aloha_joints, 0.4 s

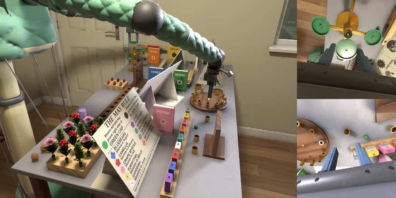R joints 64 74 -91 74 -90 63 -118, 691 -791 184, 0 0 -100, -88 -48 0, 44. L joints 67 28 -77 75 70 -86 -104, 917 130 265, 0 0 -100, 50 -86 0, 54. Torso joints 936. Base. Camera -334 -1381 750, 61 64 -47, 73 -69 0
[1.175, 0.487, -1.345, 1.307, 1.222, -1.503, -1.823, 0.49, 1.117, 1.295, -1.580, 1.300, -1.572, 1.102, -2.066, 0.40, 0.936, 0.000, 0.000, 0.000]

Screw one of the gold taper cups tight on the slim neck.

[1.176, 0.489, -1.344, 1.312, 1.222, -1.505, -1.820, 0.41, 1.056, 1.228, -1.627, 1.189, -1.534, 0.993, -2.133, 0.40, 0.935, 0.000, 0.000, 0.000]
